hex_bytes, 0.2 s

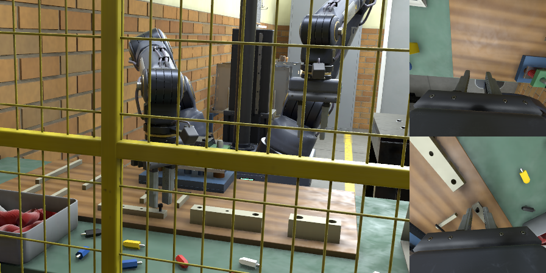R -76 327 974, 0 100 0, -71 0 -71, 25. L 246 211 1126, 0 100 0, -97 0 26, 37. Base. Camera 376, 1 20 98, 100 -4 0

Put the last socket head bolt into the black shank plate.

8067FA808800800800FF7800800800800800800AB0800800800
